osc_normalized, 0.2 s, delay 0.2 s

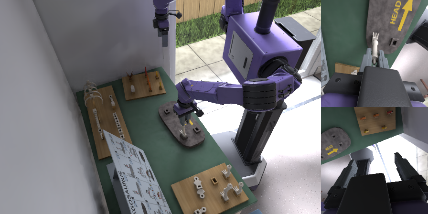R 429 -290 1114, 0 0 -100, 0 -100 0, 94. L 429 143 931, 0 0 -100, -96 -28 0, 17. Base. Camera 661 829 1822, -12 -67 -74, -98 22 -4

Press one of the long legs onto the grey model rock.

[0.000, 0.000, 0.000, 0.000, 0.000, 0.000, -1.00, -0.002, -0.001, -0.020, 0.000, 0.000, 0.000, 1.00, 0.000, 0.000, 0.000]
